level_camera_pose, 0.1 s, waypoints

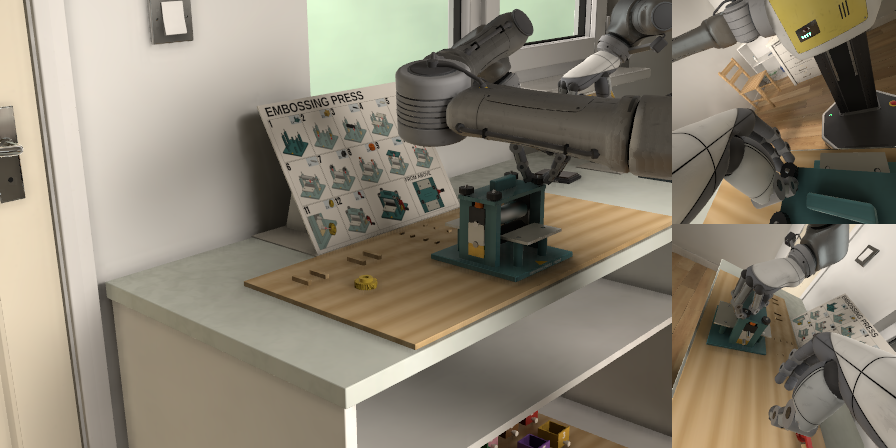R 460 325 1646, -1 100 0, -97 -1 -24, 29, tips 15 28 134, 25 73 135, 7 73 135, -11 43 71. L 339 368 1475, 1 100 1, -98 0 20, 16, tips 16 -33 134, 26 -66 135, 6 -65 135, -11 -46 60. Base. Camera 1281, -1 29 96, 100 3 0
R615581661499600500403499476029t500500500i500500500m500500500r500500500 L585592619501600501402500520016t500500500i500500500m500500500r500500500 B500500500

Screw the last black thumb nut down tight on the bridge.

R615581661499600500403500476029 L585592619500600500432500573002t500485496i499507498m500506497r500501501
